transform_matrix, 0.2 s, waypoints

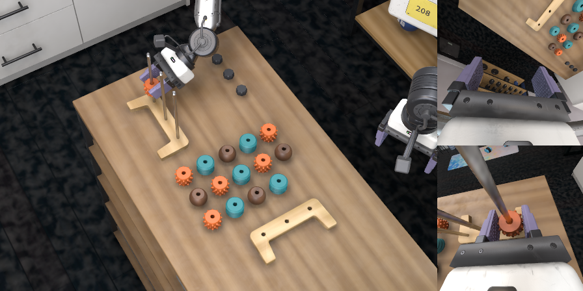R 509 -562 87, 82 -37 -42, -41 -91 0, 42. L 508 89 385, 0 0 -100, 0 -100 0, 94. Camera 1292 206 1516, -44 -31 -85, -58 81 0
right matrix: 0.386 -0.413 0.825 0.509 -0.175 -0.911 -0.374 -0.562 0.906 0.000 -0.424 0.087; gripper: 0.042
left matrix: 1.000 0.000 0.000 0.508 0.000 -1.000 0.000 0.089 0.000 0.000 -1.000 0.385; gripper: 0.094

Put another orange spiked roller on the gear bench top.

right matrix: 0.385 -0.413 0.825 0.509 -0.175 -0.911 -0.373 -0.562 0.906 -0.001 -0.423 0.145; gripper: 0.028
left matrix: 1.000 0.002 0.000 0.508 0.002 -1.000 0.000 0.089 0.000 0.000 -1.000 0.385
